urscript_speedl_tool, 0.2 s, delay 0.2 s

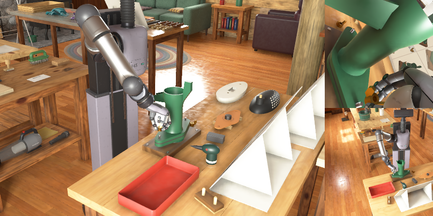R 1 607 1166, 1 100 0, 99 0 13, 11, tips 13 27 104, 20 51 105, 5 50 105, -8 35 48. Base. Camera 712, 1 41 91, 100 -2 0

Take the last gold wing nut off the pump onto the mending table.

speedl(in_tool([-0.030, -0.108, 0.035, -0.14, 0.02, 0.64]), a=5)
rq_move(255)
set_thumb([0.000, 0.000, 0.000])
set_index([0.000, 0.000, 0.000])
set_middle([0.000, 0.000, 0.000])
set_ring([0.000, 0.000, 0.000])
set_base([0.000, 0.000, 0.00])
